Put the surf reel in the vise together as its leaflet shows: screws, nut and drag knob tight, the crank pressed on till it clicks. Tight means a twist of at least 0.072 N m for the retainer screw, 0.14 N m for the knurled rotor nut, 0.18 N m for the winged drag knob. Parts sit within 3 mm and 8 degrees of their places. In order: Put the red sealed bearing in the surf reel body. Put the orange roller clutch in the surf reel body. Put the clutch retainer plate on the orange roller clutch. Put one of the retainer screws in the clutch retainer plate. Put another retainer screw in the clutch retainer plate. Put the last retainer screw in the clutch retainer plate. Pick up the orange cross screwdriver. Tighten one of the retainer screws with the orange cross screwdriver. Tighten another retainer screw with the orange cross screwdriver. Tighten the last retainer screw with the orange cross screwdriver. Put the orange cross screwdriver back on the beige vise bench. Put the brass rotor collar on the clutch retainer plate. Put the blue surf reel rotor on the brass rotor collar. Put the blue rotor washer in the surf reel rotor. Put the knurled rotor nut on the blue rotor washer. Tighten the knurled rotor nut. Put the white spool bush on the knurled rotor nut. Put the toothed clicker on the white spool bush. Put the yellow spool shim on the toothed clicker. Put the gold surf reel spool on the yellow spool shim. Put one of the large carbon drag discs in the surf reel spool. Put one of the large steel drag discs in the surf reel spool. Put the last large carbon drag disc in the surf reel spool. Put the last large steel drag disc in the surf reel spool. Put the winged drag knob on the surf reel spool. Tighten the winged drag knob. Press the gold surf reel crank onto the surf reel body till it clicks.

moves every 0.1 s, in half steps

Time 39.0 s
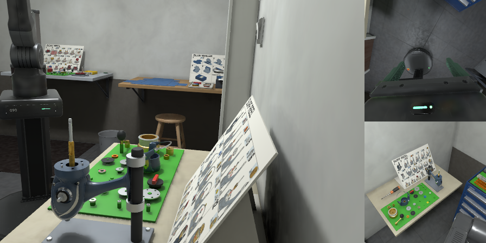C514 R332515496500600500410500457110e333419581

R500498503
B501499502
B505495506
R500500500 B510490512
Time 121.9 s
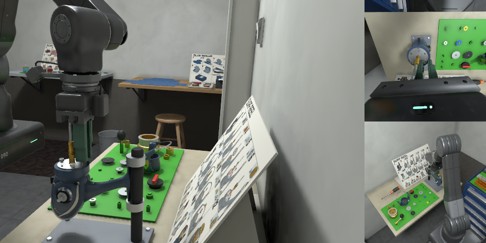C514 R456556389500600500506500600013e410433437

R502460504
R502430504500496500500
R500406506500492500500
R497396513500470500500
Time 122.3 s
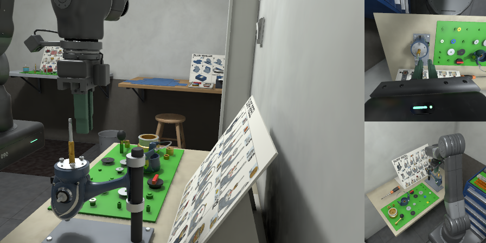C514 R457540390500600500501500600013e404428441

R491400526500434500500
R487410536500408500500
R488418542499400502500
R494426547499400502500
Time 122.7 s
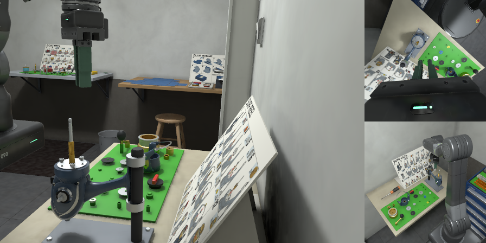C514 R455521397500600499438501578013e392422450

R504436554502400501500
R516446558502400501500
R523456559500398500500
R530466560500398500500
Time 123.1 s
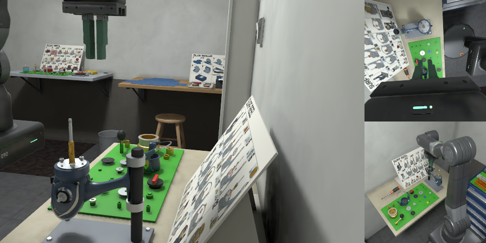C514 R459510410500600499401500513013e386419457

R538480564502400501500
R544494566502400501528
R548506564501400498500
R553520561501400498500
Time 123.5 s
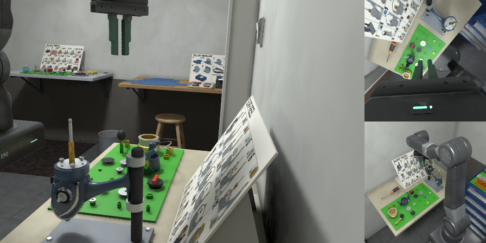C514 R469509423500600499419500442013e389419461

R560530559500400500500
R567540557500400500500
R568550556500400500500
R569562551500400500500
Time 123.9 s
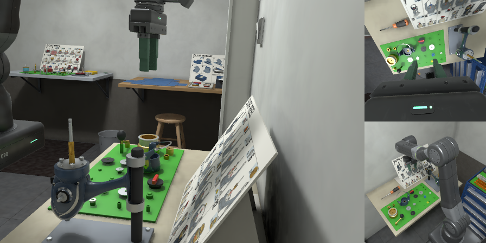C514 R482518434500600499472499404041e401423463

R572574548501402498500
R572584545501406498500
R569592543501410498500
R564600539501416498500
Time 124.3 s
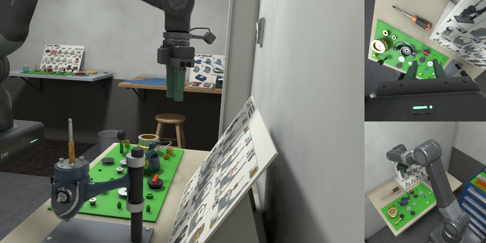C514 R499539446500600500549500413041e419433465

R561606536501420498500
R558608531498424499500
R552606526500428497500
R544598519501436498500
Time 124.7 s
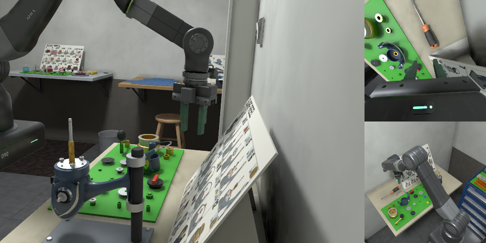C514 R512562452500600500588500453041e437447468

R538590514501444498500
R532578509500454497500
R526566506500464497500
R520546504500474500500
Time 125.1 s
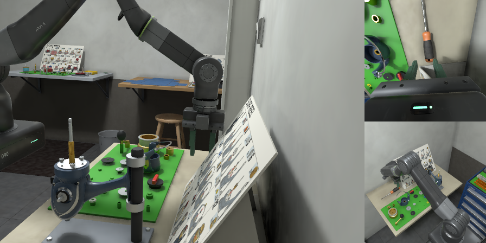C514 R519579454500600500599500483041e448460470

R514526502500484500500
R508510499
R503504500501498498500
R502500501501498498500
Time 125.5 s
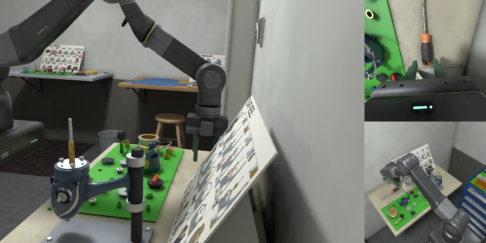C514 R521581455500600501599500489041e450464470

hold
R498498499
hold
hold
hold
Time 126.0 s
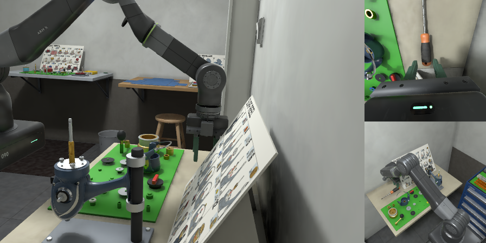C514 R521581454500600501599500489041e450464470

hold
R498498499
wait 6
R500512500500502500500
R502526501498504499500
R503534503498504499500
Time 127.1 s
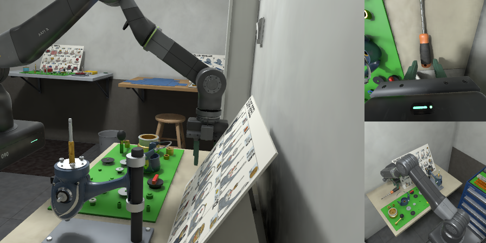C514 R521585455501600500599500487041e452466470

R502534501500504500500
R500536500
R498536499
R498526499
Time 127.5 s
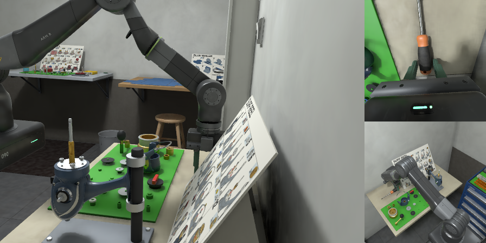C514 R522593455500600500599500486041e455471470

R498516499
R498506499
R500502500
hold
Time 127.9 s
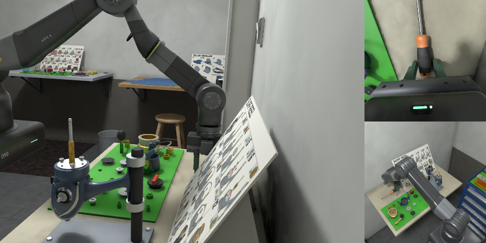C514 R522595455500600500599500486041e456473470

R498498499500500500460
hold
hold
hold
hold
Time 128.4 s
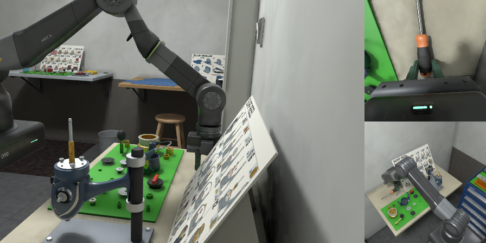C514 R522595454500600500599500486033e456473470

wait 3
R496480502
R489458504502502501500
R468436510509518505500
R443424514517536511500
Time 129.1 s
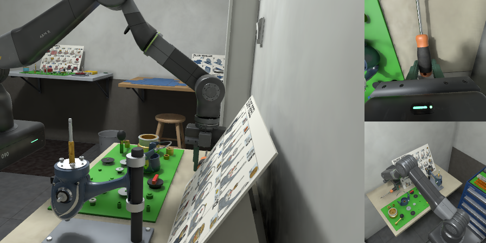C514 R519587456499600503598502480033e452466470

R423410516523552517500
R412404520527562521500
R407404526532570524500
R406408533535576530500
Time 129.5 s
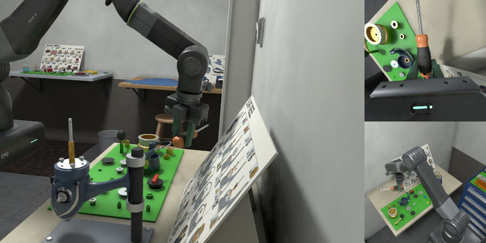C514 R501568460491597524579521442033e439449465

R412416535537580537500
R420426535540584542500
R434438531543584545500
R450450528545580546500
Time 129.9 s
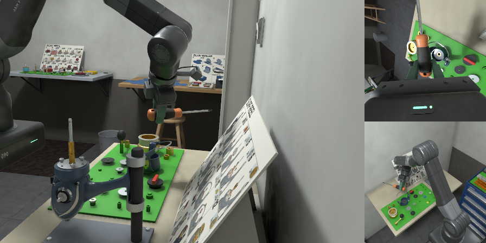C514 R485552467490582556522557421033e427439458

R465462525547578550500
R479474524550576553500
R497484521551572554500
R514492520555568555500
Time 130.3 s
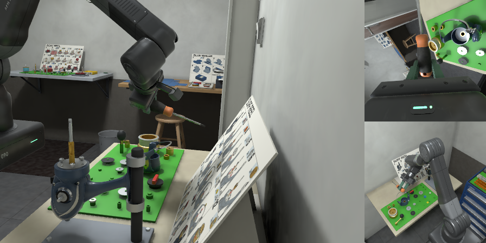C514 R480546472504555583457576451033e426439449

R533500517558564555500
R549504510561562555500
R569506506567558554500
R588508502571554553500
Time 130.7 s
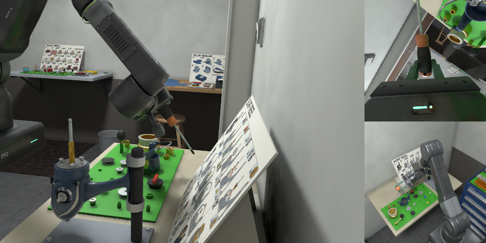C514 R491547475529521593419557513033e434450439

R603508496572546548500
R607506491568540540500
R596504490558532531500
R577504492546524520500
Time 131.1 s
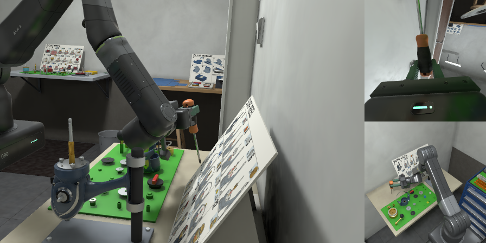C514 R513548474554489584418514555033e446467435

R549512495529516512500
R522524495513508509500
R499528489498504512500
R487526481485502514500
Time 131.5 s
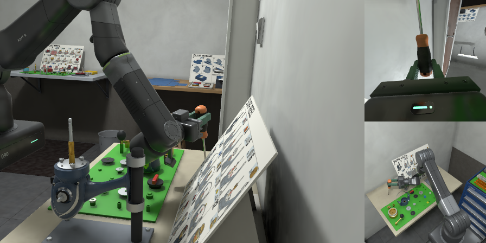C514 R519553472561485578421500562033e449473434

R478522473479500516500
R473526469477500517500
R473530469474502518500
R476528469474500518500
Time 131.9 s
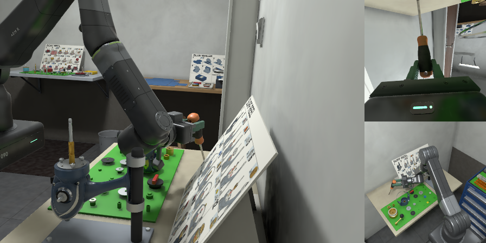C514 R514557465562503578422500562032e445467431

R475526474475498520500
R475528474475500520500
R475530474475500520500
R478532473475500520500
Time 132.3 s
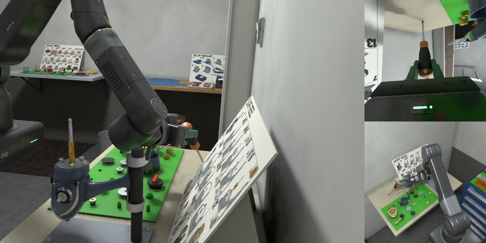C514 R509563459560524576421500562032e440461430

R480534475475500520500
R481534476475500520500
R478534476472500521500
R477534478473500519500
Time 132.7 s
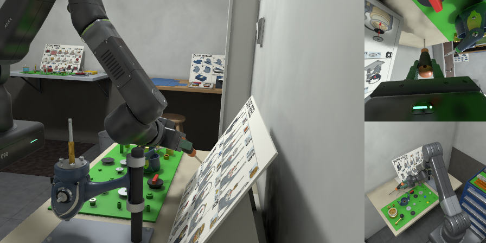C514 R505571453555545570421500562032e438458432

R485524484480500514500
R491516489485500511500
R494510495491500508500
R496508499493500505500
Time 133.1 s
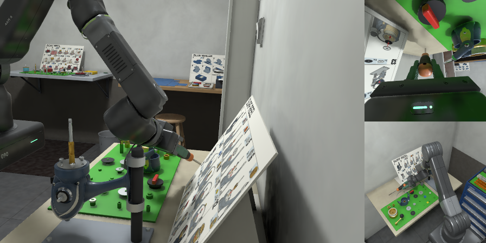C514 R503574451552555565421500562031e437456433

hold
R499500502
R499492502
R499482502
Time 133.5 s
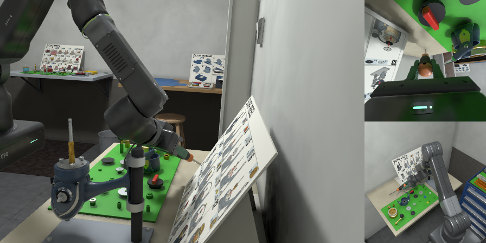C514 R502574450551557565421500562031e437456434

R499472502499500502500
R499470502
R499476502
R499482502
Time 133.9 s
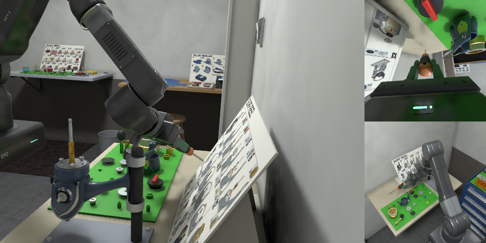C514 R502569450550558564421500562031e434452436

R499488502
R499492502
hold
hold
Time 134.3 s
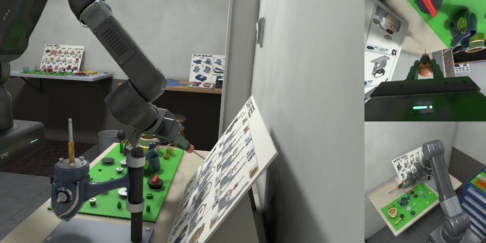C514 R502568450550558564421500562031e433451436

hold
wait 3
R495490493489488488500
R492482485477472475500
R488472474466456463500
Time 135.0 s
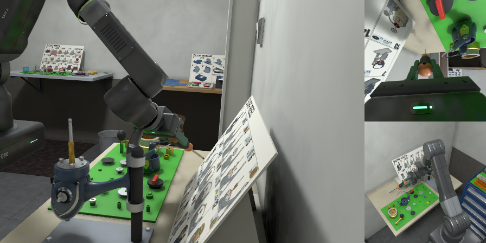C514 R501565448548559565414517549031e432450436

R484466463457444455500
R479458453452438451500
R476454451452436451500
R473450448452434451500
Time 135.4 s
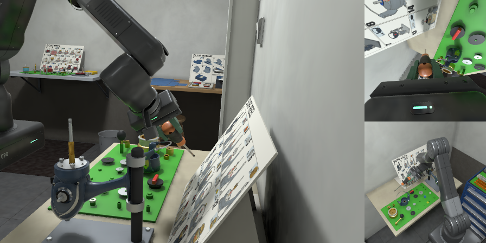C514 R497556438541566563418557494031e426444435

R473448445453432450500
R467448443454430453500
R463448439455430454500
R460442439455428457500
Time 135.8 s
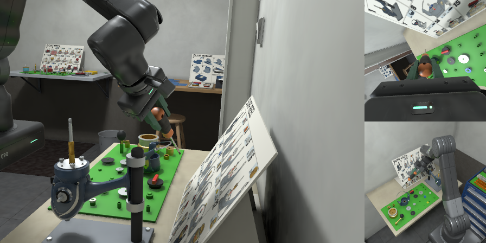C514 R490545425533574559460567438031e418439435

R457440440455426457500
R457438440457424458500
R454440437459422462500
R454440434459420465500
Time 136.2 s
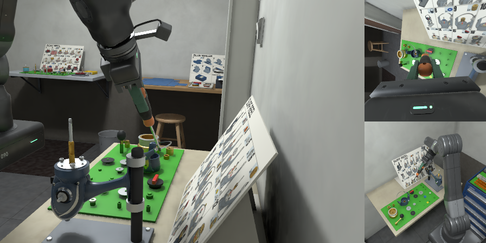C514 R480532411525583550523545414031e410433436

R454442434459420468500
R451446437461418469500
R450450439462416473500
R451452440463414476500
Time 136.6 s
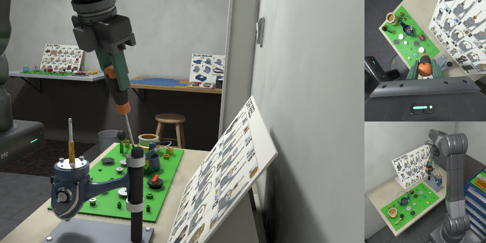C514 R470520396517591538578511438031e403429437

R453454441464412480500
R456456444466412484500
R460460448466412487500
R464464456468410491500
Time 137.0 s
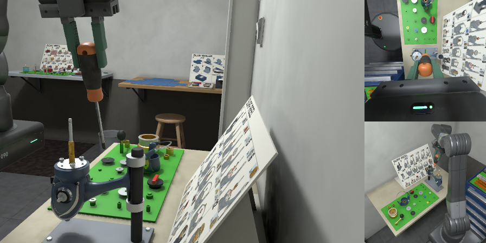C514 R461512384507597521600492500031e398427438

R467470461471408497500
R473478469473412501500
R480486480477422502500
R483502501486448504500
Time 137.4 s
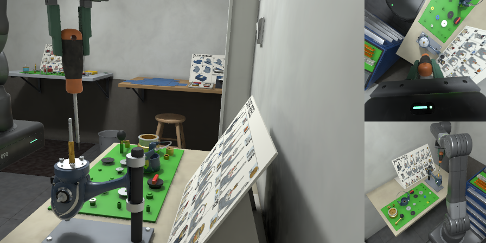C514 R455508378499600505581498558031e396425441

R483518517493476502500
R489520517497492500500
R494514510
R499508504
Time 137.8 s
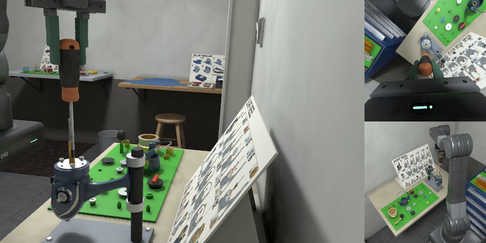C514 R454512381498600503577500563031e395424443

R500504503
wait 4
R497498503
hold
R497498503
hold
R497498503
hold
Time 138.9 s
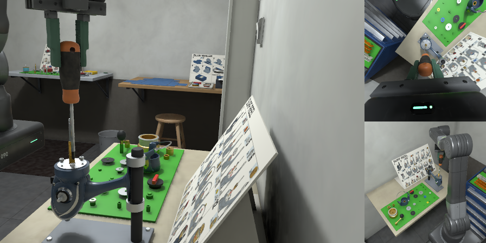C514 R454513381498600503577500563031e395424443

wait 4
R497500503
R496502502
R493504502
R494506500
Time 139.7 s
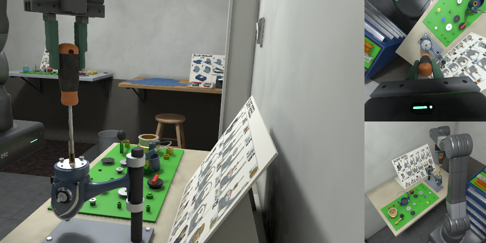C514 R453513381498600503577500563031e395424443

R499506502
R499506502
R497506503
R497506503
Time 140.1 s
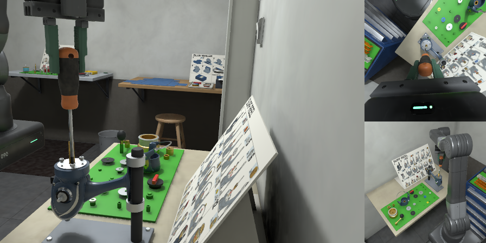C514 R453515381498600503577500563031e395424443

R499498502
R499498502
hold
hold
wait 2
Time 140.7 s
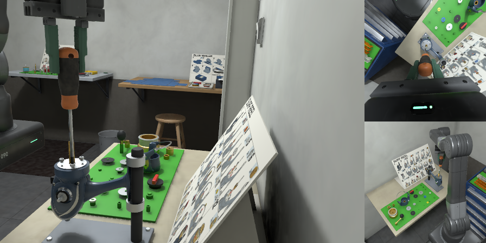C514 R453515381498600503577500563031e395424443

R497498503500508500500
R497504503499550502500
R497508503499594502500
R497508503500614500500
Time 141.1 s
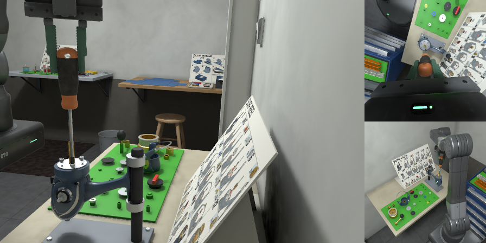C514 R453515381500600504598499522031e395424443

R499508502502618501500
R502510501500618503500
R502510501500620503500
R500510500502620501500
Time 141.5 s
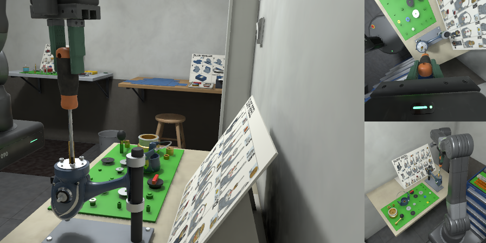C514 R454515381503600502578499438031e394424443

R498510499502618501500
R498510499502618501500
R498510499502620501500
R498510499502620501500
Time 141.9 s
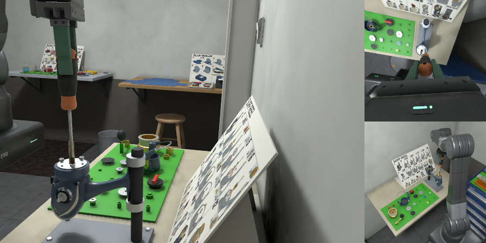C514 R454515380505600500501500400031e393423444

R498508499502620501500
R498508499502618501500
R498508499502618501500
R497508500502620501500
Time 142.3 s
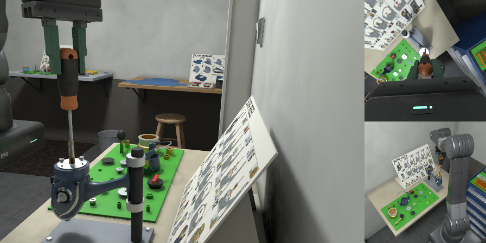C514 R454515379503600497423500436031e393423444

R496508502500620500500
R496508502500618500500
R497508500502618501500
R497508500502620501500
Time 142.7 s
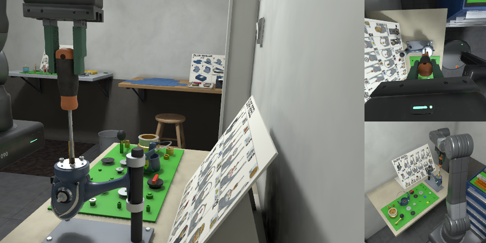C514 R453515379499600497402500520031e394423444

R497508500500620500500
R496508502499618502500
R497508503499618502500
R496508505499620502500
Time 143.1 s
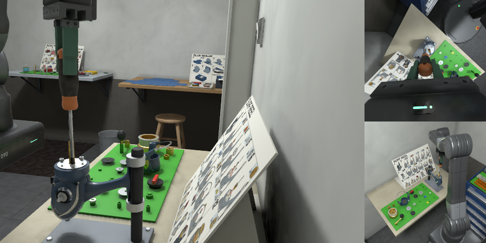C514 R453515380496600499453500588031e395424443

R496508505499620502500
R496508505500618500500
R497506503500604500500
R497498503499536502500
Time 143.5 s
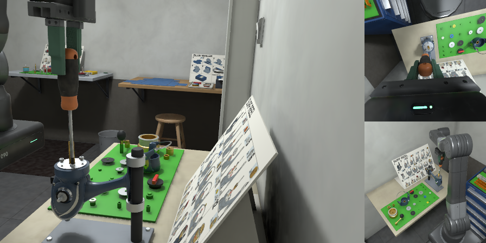C514 R453515380497600501528500596031e395424443

R499490502499458502500
R497488500499410502500
R497492497500390500500
R498498499500384500500
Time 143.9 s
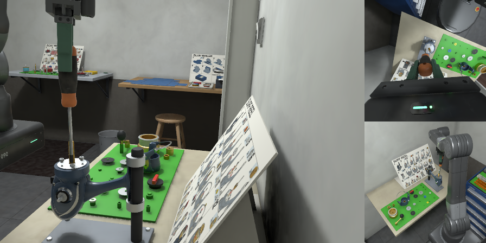C514 R453514380496600498461500592031e395424444

R498498499500382500500
R500498500500382500500
R500498500500382500500
R502498501500382500500
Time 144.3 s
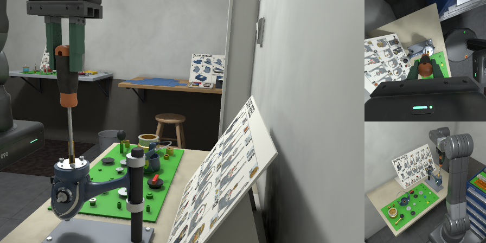C514 R453514379499600496404500527031e394423444

R502498501500382500500
R500498503500382500500
R500498503500382500500
R500498503500382500500
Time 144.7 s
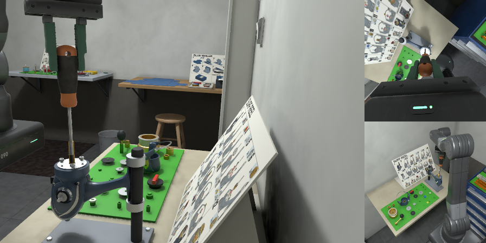C514 R454514379502600497418500443031e393423445

R500498506500382500500
R500498506500382500500
R500498506500382500500
R498498506500382500500
